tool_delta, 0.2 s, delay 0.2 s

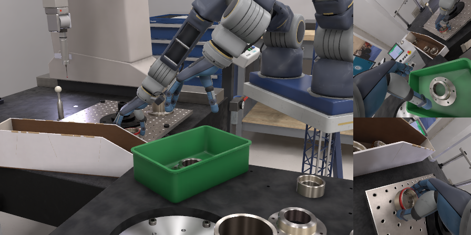R -148 431 1148, 0 100 0, -100 0 -2, 55, tips 13 6 104, 17 74 105, 3 73 105, -11 73 102. L 32 248 814, 0 100 0, 97 0 -24, 81, tips 13 8 104, 18 -87 105, 3 -87 106, -11 -88 102. Camera 481, 0 32 95, 100 1 0

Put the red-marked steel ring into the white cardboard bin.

R500500500500500500482t502536492i500480498m500489498r500495500 Lt500500501i500499500m500500500r500500500
